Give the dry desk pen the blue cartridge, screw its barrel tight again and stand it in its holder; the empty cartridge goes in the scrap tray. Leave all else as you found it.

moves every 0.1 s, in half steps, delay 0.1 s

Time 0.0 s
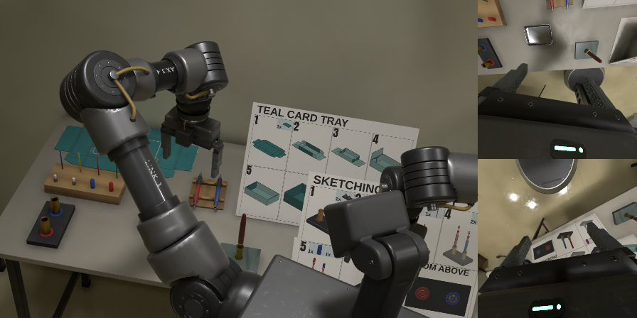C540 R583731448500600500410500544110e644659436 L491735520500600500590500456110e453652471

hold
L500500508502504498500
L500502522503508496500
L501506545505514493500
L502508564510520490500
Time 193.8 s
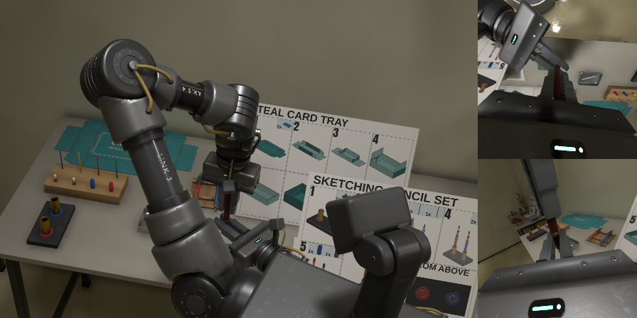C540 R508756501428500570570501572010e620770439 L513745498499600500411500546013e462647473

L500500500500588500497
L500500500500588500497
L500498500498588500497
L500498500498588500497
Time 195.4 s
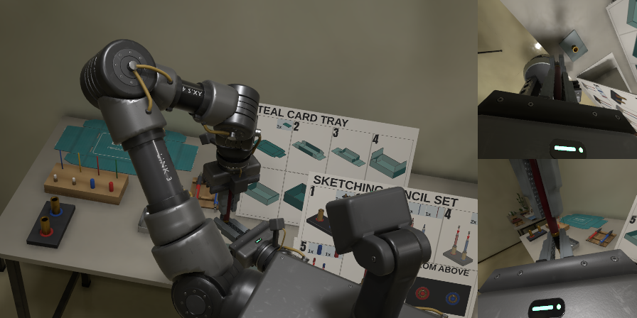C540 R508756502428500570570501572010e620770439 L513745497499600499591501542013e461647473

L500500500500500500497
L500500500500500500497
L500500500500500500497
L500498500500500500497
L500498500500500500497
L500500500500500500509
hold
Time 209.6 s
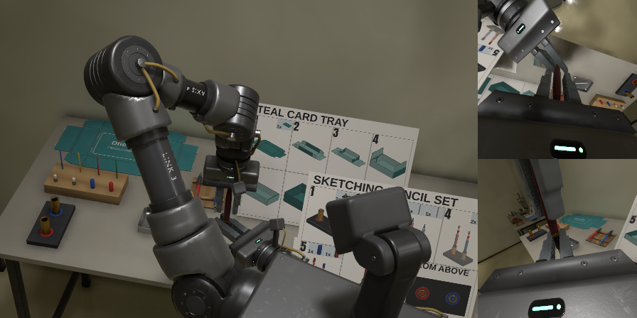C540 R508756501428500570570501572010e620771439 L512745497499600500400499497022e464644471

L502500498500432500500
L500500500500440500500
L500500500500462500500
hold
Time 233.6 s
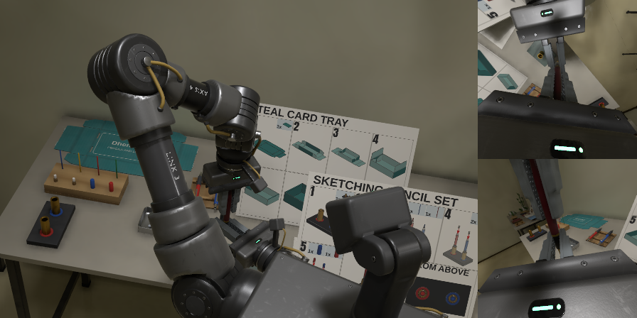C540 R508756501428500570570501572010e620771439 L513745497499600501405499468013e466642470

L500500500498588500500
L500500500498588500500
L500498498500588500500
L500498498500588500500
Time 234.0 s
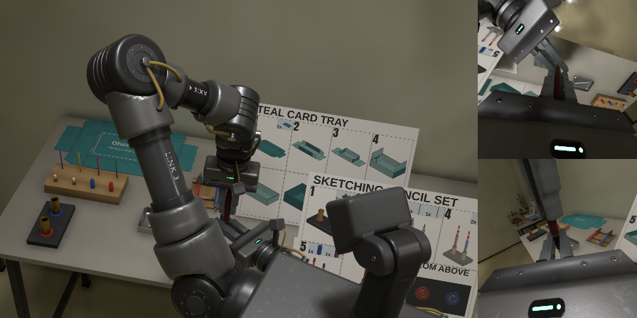C540 R508756501428500570570501572010e620771439 L513745498499600500403499526013e465643470

L500500498500588500500
L500500498498588500500
R500500500 L500500500498588500500
L500500500498588500500
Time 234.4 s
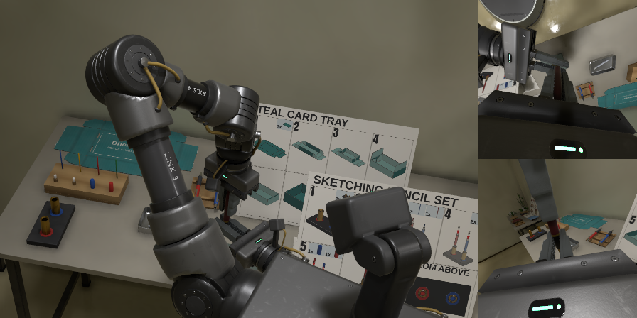C540 R508756501428500570570501572010e620771439 L513745497500600500434500576013e465643470

L500500500500588498500
L500500498500572498500
L500498498500550500500
L500500498500536500500
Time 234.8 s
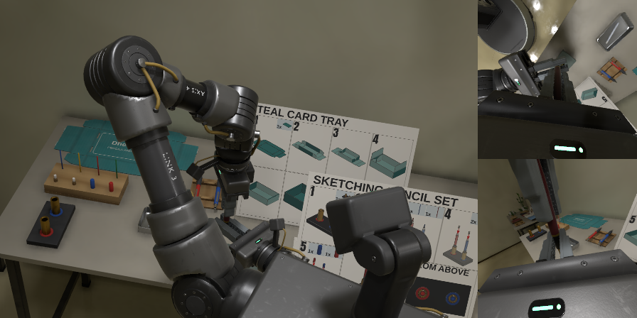C540 R508756501428500570570501572010e620771439 L513745497500600500482500598013e464644470

L502500500500530500500
L500500500498530500500
L500500500500528500500
L500500500500530500500
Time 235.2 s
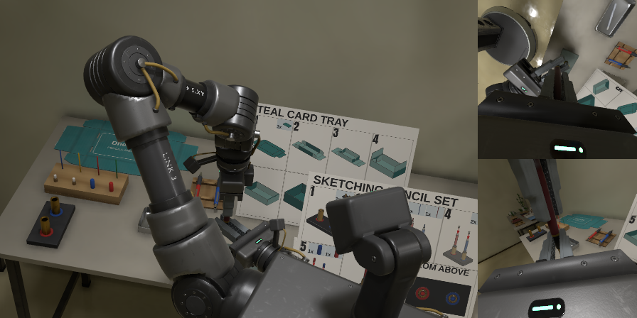C540 R508756501428500570570501572010e620771439 L513745497500600499505501600013e464644471

L500500498500530500500
L500500500500498500500
L500500500
hold
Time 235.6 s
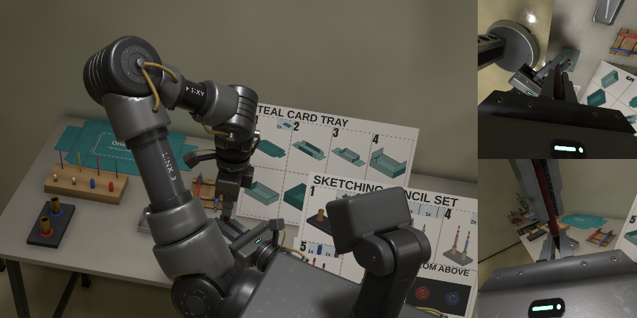C540 R508756501428500569569501572010e620770439 L513745497501600499510500600013e464644471

hold
hold
L500500500500500500514
L500500500500500500509
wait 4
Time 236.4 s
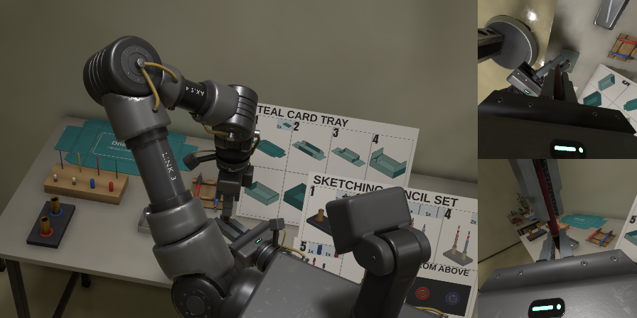C540 R508756501428500570570501572010e620770439 L513745497500600499510501600021e464644471

hold
hold
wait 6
L500500500500492500500
L500500500500470500500
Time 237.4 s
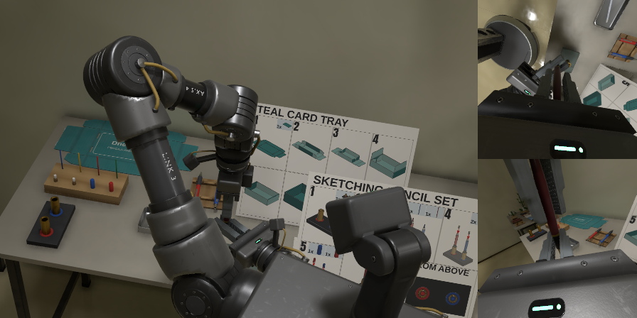C540 R508756501428500570570501572010e620771439 L513745497500600499506500600022e464644471

L500500500500446500500
L500498498500434500500
L500498498502432500500
L500500498502432500500
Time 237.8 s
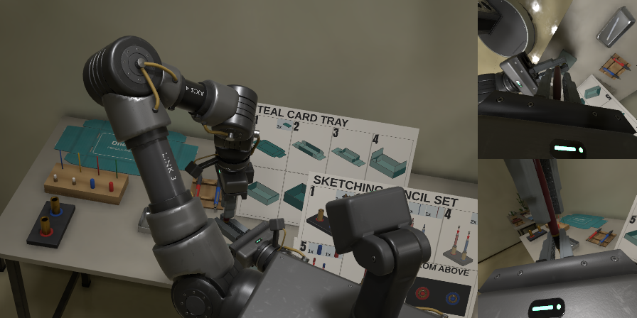C540 R508756501428500570570501572010e620771439 L513745497501600500468500595022e464644470

L500500500500440500500
L500500500500462500500
hold
L500500500
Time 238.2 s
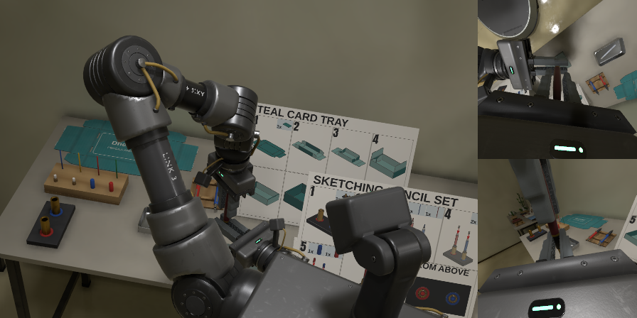C540 R508756501428500570570501572010e620771439 L513745497500600500443500582022e464644470

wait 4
L500498500500500500492
hold
hold
hold
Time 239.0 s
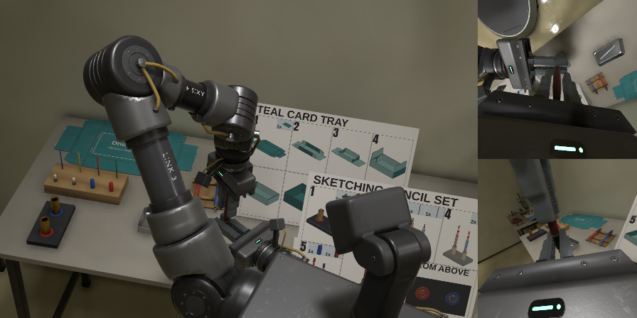C540 R508756501428500570570501572010e620770439 L513745497500600500443500582015e464643470

L500500500500500500494
hold
hold
hold
L500500500500500500495
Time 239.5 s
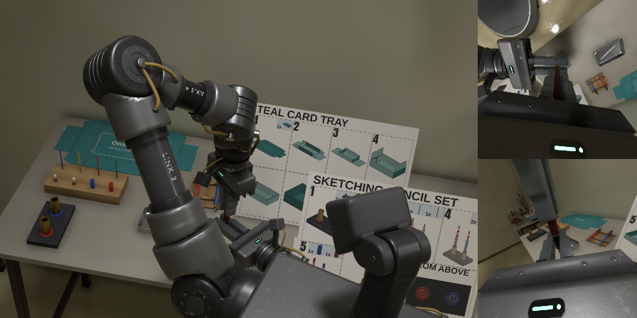C540 R508756501428500570570501572010e620770439 L513745497501600500443500582013e464644470

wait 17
L502500500500502502500
L502500500500510502500
L500500500500520500500
L500500500500524500500
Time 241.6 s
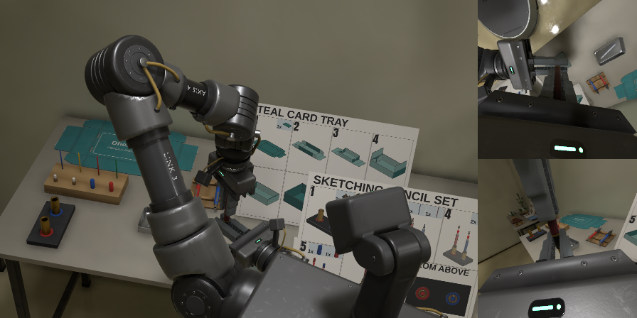C540 R509756502429500570570501571010e620771439 L513745498500600500448500586013e464643470

L500500500500492500500
hold
hold
hold
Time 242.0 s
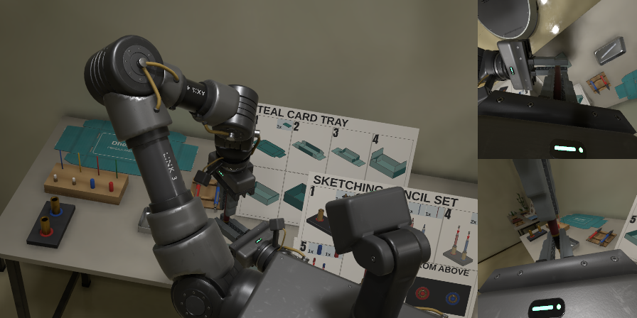C540 R508756501428500569569501572010e620771439 L513745498500600500445500584013e464643470

hold
L500500500500500500515
L500500500500500500509
hold
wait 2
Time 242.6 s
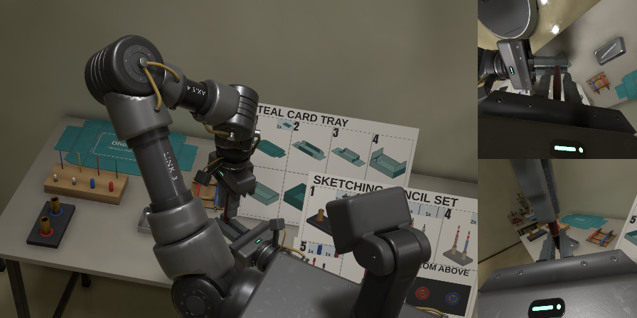C540 R508756501428500569569501572010e620771439 L513745498500600500445500584022e464643470

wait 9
L500500500500500500495
hold
hold
L500498498500500500495
hold
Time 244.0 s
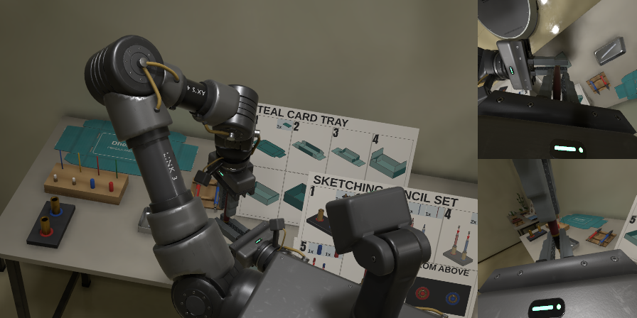C540 R508756501428500570570501572010e620770439 L513745498500600499445501584013e464644470

L500498500500500500496
L502500500
L502500500500500500496
hold
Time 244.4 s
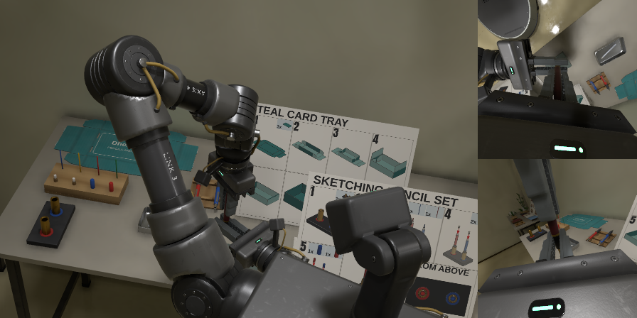C540 R508756501428500570570501572010e620771439 L513745498500600499445501584013e464644470

hold
hold
R500500500500500500524
hold
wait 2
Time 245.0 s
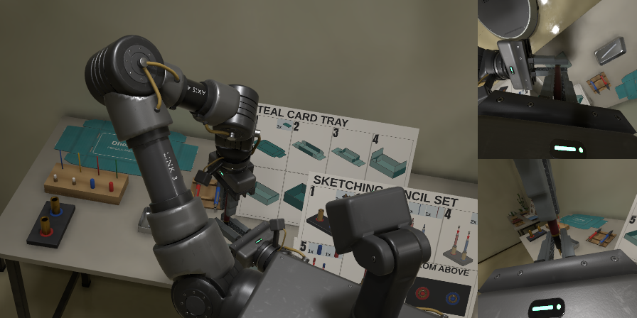C540 R508756501428500570570501572028e620771439 L513745498500600499445501584013e464643470

R500498498
R508498491
R518498483
R530500471
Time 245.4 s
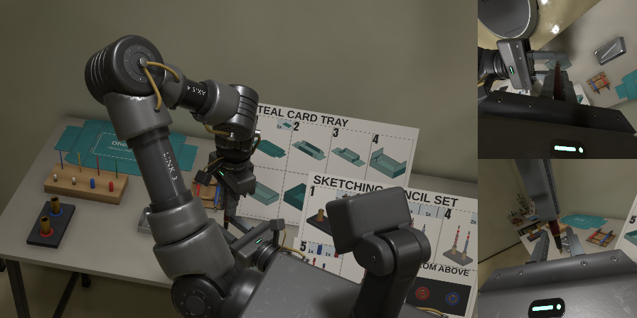C540 R510755500428500570570501572034e621771438 L513745498500600499445501584013e464643470

R543500459
R555500448
R560498442
R561500440
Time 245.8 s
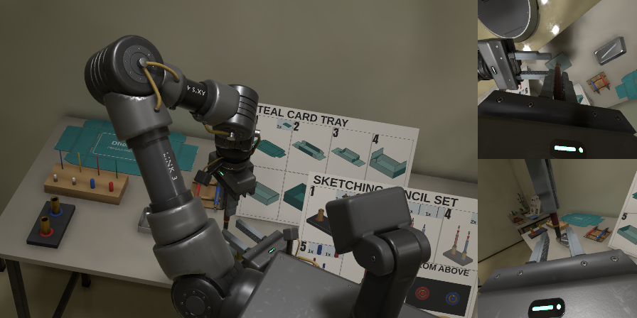C540 R520755491428500570570501572034e632775435 L513745498500600499445501584013e464644470

R561498440
R556500444
R551500449
R541500459
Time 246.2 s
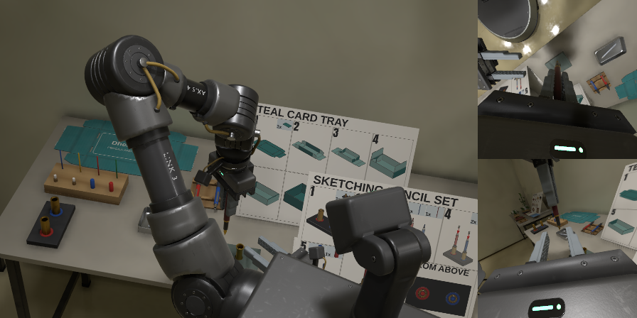C540 R531755480428500570570501572034e642779428 L513745498500600499445501584013e464644470

R535500468
R527500477
R522500482
R512498488
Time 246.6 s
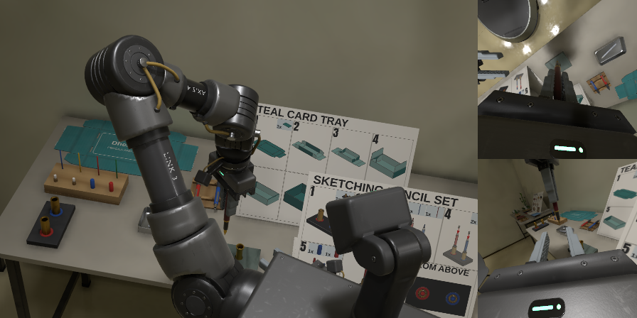C540 R536755475428500570570501572034e647781424 L513745498500600499445501584013e464643470

hold
hold
hold
R500500500 L503506505
L508512510e504514521
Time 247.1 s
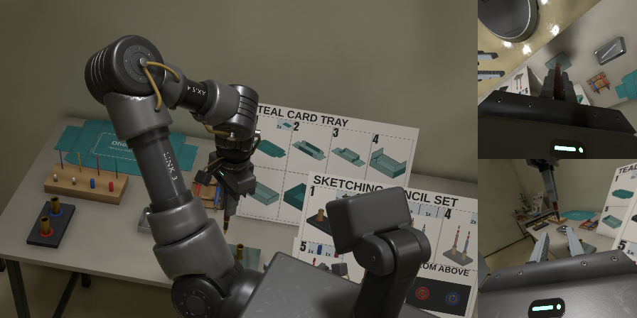C540 R537755474428500570570501572034e648781423 L513745498500600499445501584013e465644471

L517518520e507526538
L521524527502500500500e507534546
L523528529e511538549
L523528527e511538547
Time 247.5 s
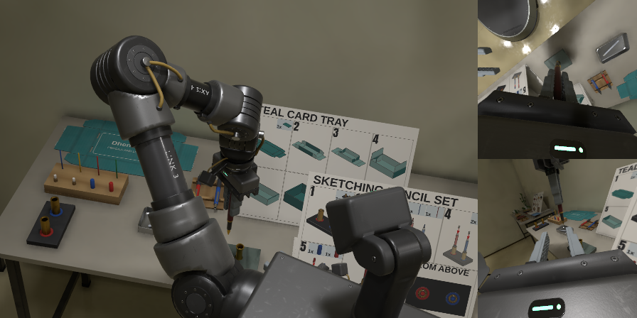C540 R537755474428500570570501572034e648782423 L517750502500600500445500584013e466649479

L523528527e512538545
L522528525e514540545
L520532522e512540541
L515534519
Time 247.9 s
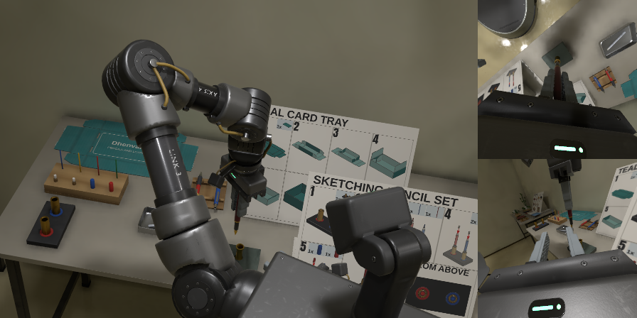C540 R537755474428500570570501572034e648781423 L520755507500600500445500584013e469657488

L511538514
L508538510
L505534505
L503526505
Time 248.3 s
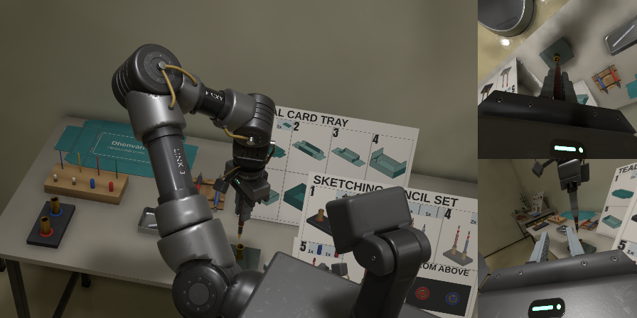C540 R537755474428500570570501572034e648781423 L523763510500600500445500584013e472661492

L502516502
hold
hold
hold
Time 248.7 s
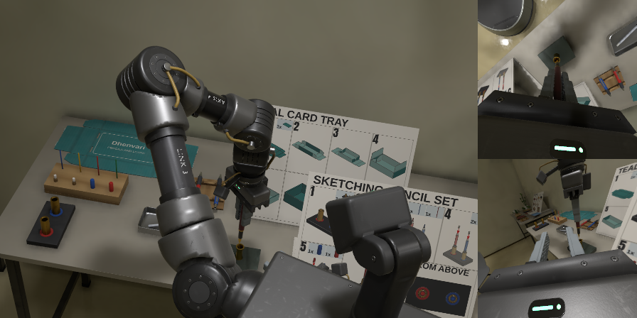C540 R537755474428500570570501572034e648781423 L523765510500600500445500584013e473663493

hold
L500502500
L502508498
L502514498500500498500
L504518499
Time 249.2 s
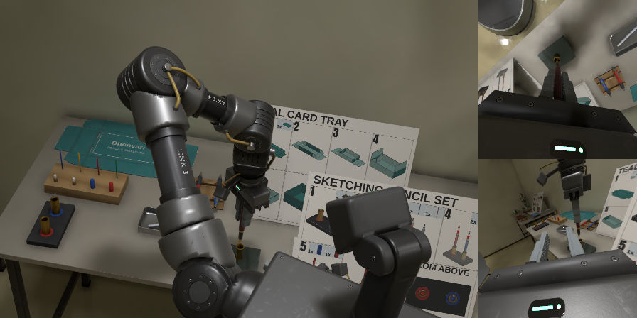C540 R537755474428500570570501572034e648781423 L523767510500600500446500584013e473663494

L502520498
L500522498e500518512
L500518498
L500512500
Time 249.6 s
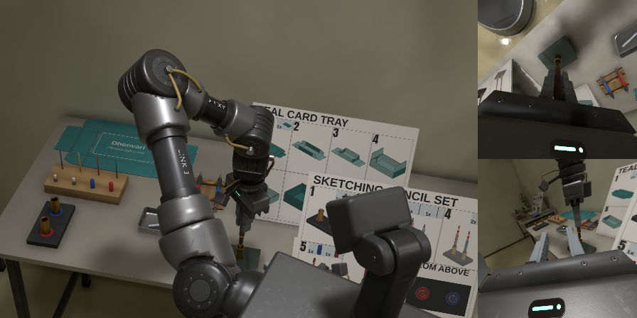C540 R537755474428500570570501572034e648781423 L523771510501600500446500584013e473666496

L500506500
hold
hold
L500500500
L500504500
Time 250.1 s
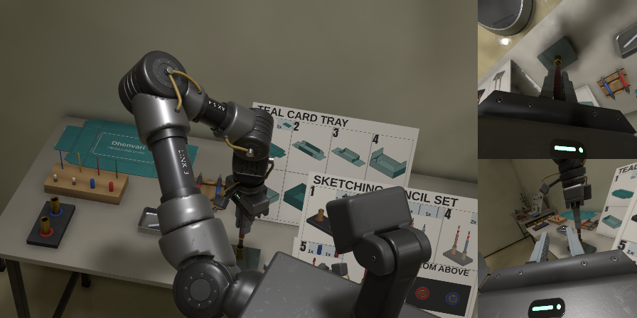C540 R537755474428500570570501572034e648781423 L523772510501600500445500584013e473667497

L502508500
L502510500
L502508500
L500508500
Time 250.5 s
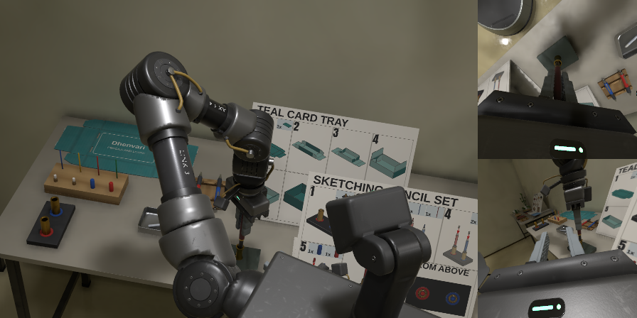C540 R537755474428500570570501572034e648781423 L524773510501600500445500584013e474668497

L500510500
L500510500
L502510500
L502508500
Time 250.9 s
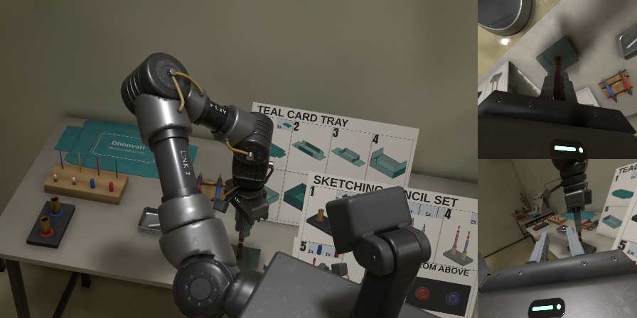C540 R537755474428500570570501572034e648781423 L524775510501600500445500584013e474669498

L500506500
hold
L500502500
L500502500
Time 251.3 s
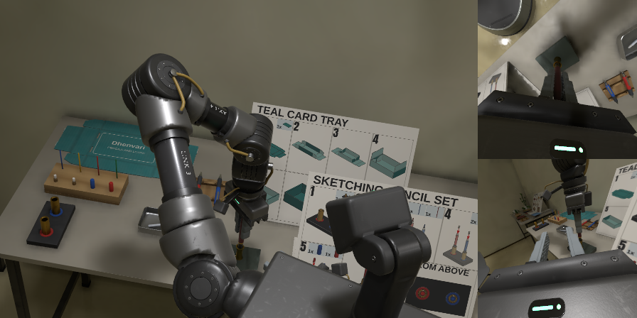C540 R537755474428500570570501572034e648781423 L524776510501600500445500584013e474669499

L500502500
L500502500
L502502500
L502502500
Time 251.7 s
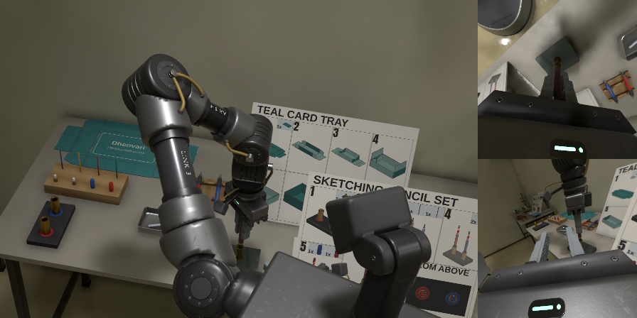C540 R537755474428500570570501572034e648781423 L524777510501600500445500584013e475670499

L502502500
L500500500
hold
hold
